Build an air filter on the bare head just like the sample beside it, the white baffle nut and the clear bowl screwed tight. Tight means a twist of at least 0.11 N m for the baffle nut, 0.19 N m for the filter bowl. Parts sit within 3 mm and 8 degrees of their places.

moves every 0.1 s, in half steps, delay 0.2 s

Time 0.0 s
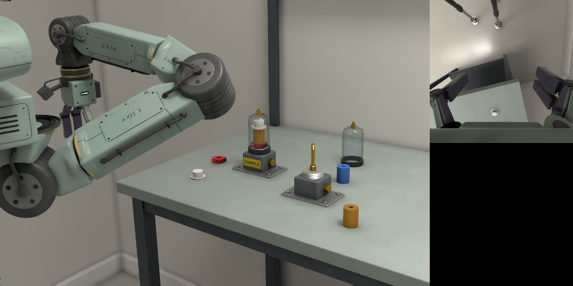C517 R424591560499600500445500584120e495551509

hold
B504500500
B516500500
B531501500
B545501500
B554501499
B559501499
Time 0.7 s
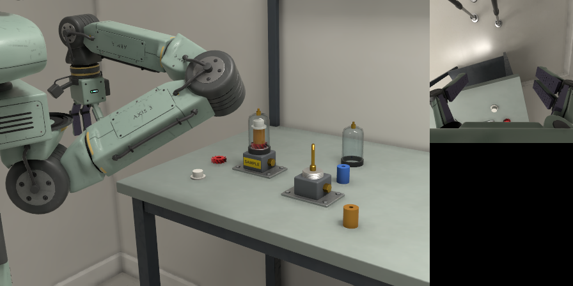C517 R430590565500600500445500584120e500551512

B558501500
B553501500
B543500500
B530500500
B514500500
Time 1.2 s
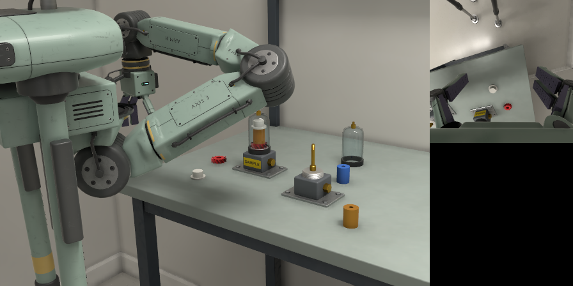C517 R456591581499600500445500584120e525551528

hold
hold
hold
hold
hold
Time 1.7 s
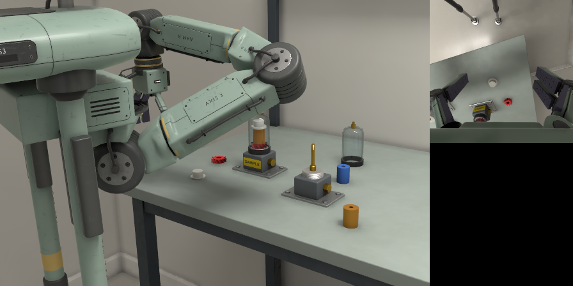C517 R460590584499600500445500584120e531551533

hold
R517506515500504500460
R537514533502508499460
R558522550502516499460
R572528562499522498460
R578532568499528498460
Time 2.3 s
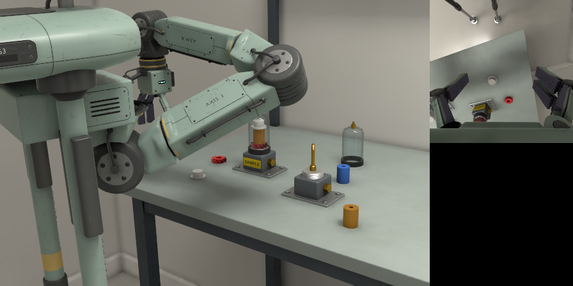C517 R464592588499600500448500585117e532552532

R580534572502532499460
R580536572502534499500
R579540570502532499500
R573548566501528497500
R566552560501526497500
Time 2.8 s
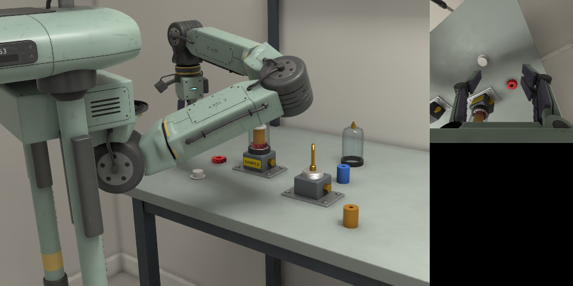C517 R486602607499600499474501597070e535559534

R546548540504518499500
R524540523504510499500
R510524509
hold
hold
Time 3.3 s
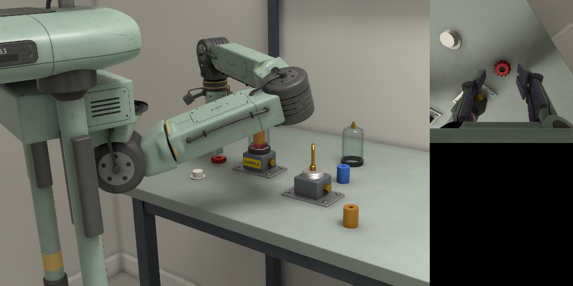C517 R498613618499600499491501600062e536563537

hold
hold
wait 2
R498500501
hold
hold
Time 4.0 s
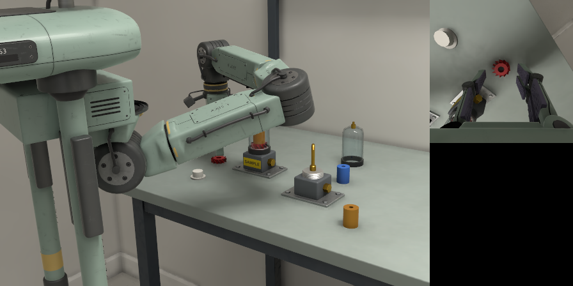C517 R499614618500600500491500600062e536564537

hold
R499514498
R500528496
R501532497
R500528500
R498516501
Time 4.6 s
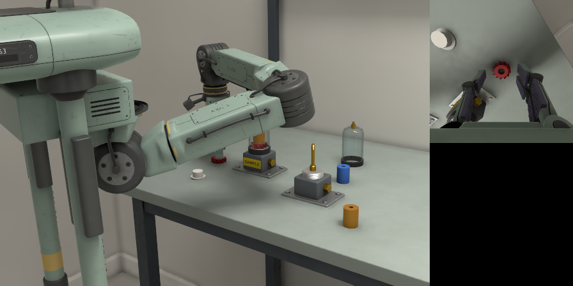C517 R498618618500600500491500600062e536566536

hold
hold
R500500500500500500473
hold
hold
hold
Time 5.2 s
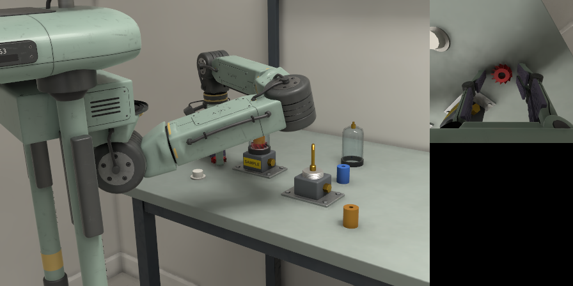C517 R498621618500600500491500600062e537567536

hold
hold
hold
hold
hold
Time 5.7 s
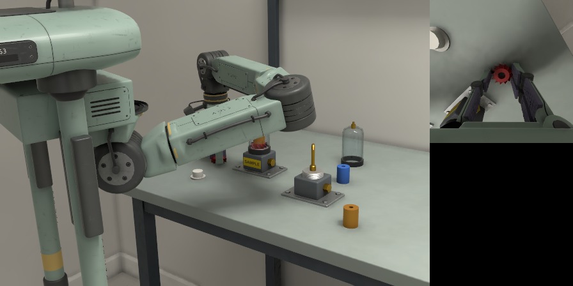C517 R498621618500600500491500600040e537567536

hold
R501482491
R499462477
R499450449
R502448424
R508450406
R515452402
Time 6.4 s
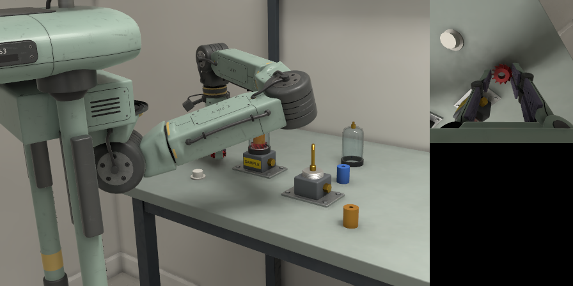C517 R498613611500600501491499600040e537563527

R526456402
R534458405e483494397
R544456405e467476388
R551458411e462478397
R560460418e456480405
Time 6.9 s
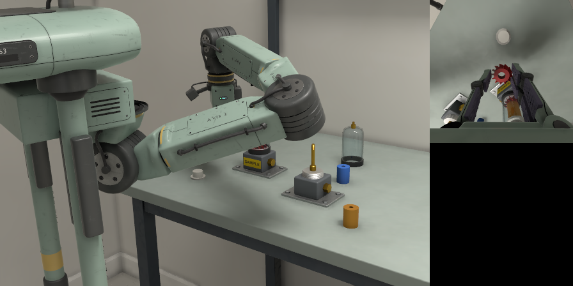C517 R503601588500600501491499600040e535562505

R569462424e455484412
R577464429e460490432
R585464437e458480443
R592468445e468484461
R598474453497500499500e480492478
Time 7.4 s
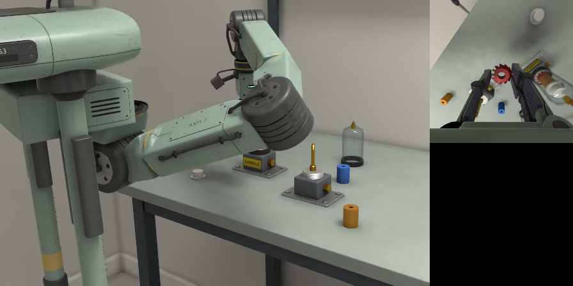C517 R522590565500600501491499600040e522556477

R599484463e483480489
R595490474e489478500
R573502482
R548514492
R523512499
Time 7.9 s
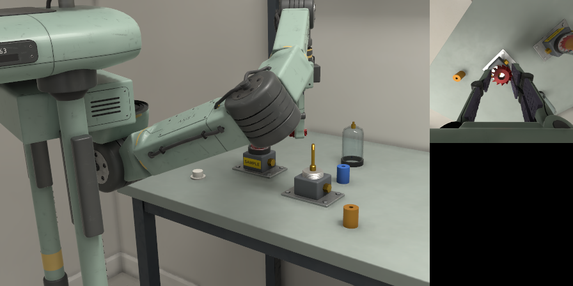C517 R547585554499600500491500600039e518554474

R507504502
hold
hold
R500506500
R499512503
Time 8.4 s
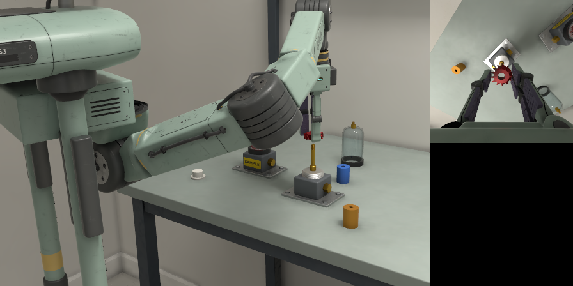C517 R551587554500600500490500600039e519555475

R501524502
R500536500
R500548500
R500554500
R500548500
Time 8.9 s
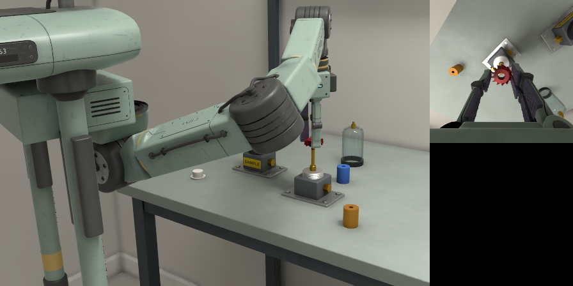C517 R551591554500600500491500600039e520557474

R500540500
R500530500
R500522500
R500518500
R500514500
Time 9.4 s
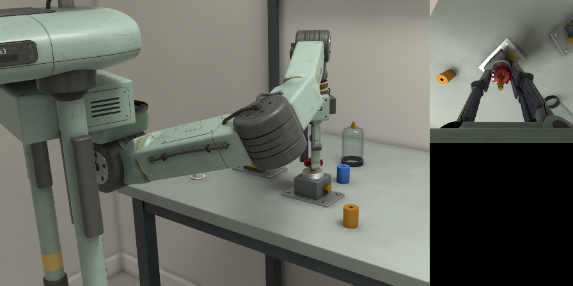C517 R551603554500600500491500600039e521563472

hold
R500504500
hold
hold
R500500500500500500500
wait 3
R500500500500500500514
